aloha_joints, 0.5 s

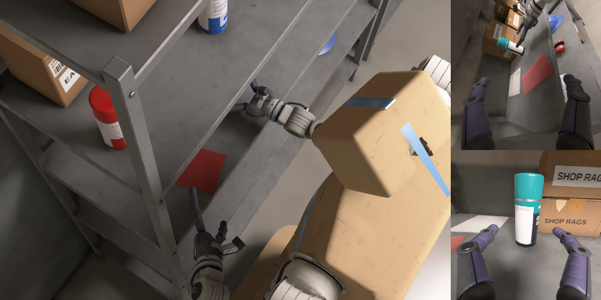R joints 1 12 -37 83 33 6 106, 508 -203 1032, 100 7 0, 7 -100 0, 96, tips 0 -57 146, 0 56 147. L joints -12 50 -25 130 -20 -11 65, 322 130 1091, 55 -76 -34, -56 -4 -83, 126, tips 0 75 146, 0 -74 147. Torso joints 686. Camera 8 523 2578, 23 -34 -91, -83 -56 0
[-0.212, 0.876, -0.432, 2.274, -0.350, -0.194, 1.133, 1.00, 0.000, 0.075, 0.146, 0.000, -0.074, 0.147, 0.016, 0.214, -0.650, 1.450, 0.585, 0.105, 1.849, 0.76, 0.000, -0.057, 0.146, 0.000, 0.056, 0.147, 0.686]

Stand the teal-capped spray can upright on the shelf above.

[-0.214, 0.876, -0.432, 2.275, -0.349, -0.194, 1.132, 1.00, 0.000, 0.075, 0.146, 0.000, -0.074, 0.147, 0.213, 0.107, -0.614, 1.174, 0.563, 0.127, 1.896, 0.76, 0.000, -0.056, 0.147, 0.000, 0.056, 0.147, 0.686]
